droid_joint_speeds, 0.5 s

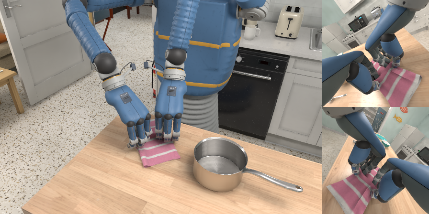R joints 95 23 69 83 -75 -34 -10, 723 27 26, -3 2 -100, 45 89 1, 16, tips 27 53 198, 37 95 200, 7 95 199, -22 92 194. L joints 135 -19 14 114 64 24 -22, 653 104 26, 1 -3 -100, -94 -35 0, 12, tips 27 -56 198, 37 -93 200, 7 -93 199, -22 -96 193. Torso joints 330. Camera 1427 462 737, -74 -36 -57, -43 90 1

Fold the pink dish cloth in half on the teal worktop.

[0.00, 0.00, 0.00, 0.00, 0.00, 0.00, 0.00, 0.95, -0.002, 0.010, 0.000, 0.000, 0.000, 0.000, 0.000, -0.012, 0.000, 0.000, -0.016, 0.000, 0.00, 0.00, 0.00, 0.00, 0.00, 0.00, 0.00, 1.00, -0.001, -0.017, -0.002, 0.001, 0.018, 0.000, 0.000, 0.015, 0.000, 0.000, 0.013, 0.000, 0.000]
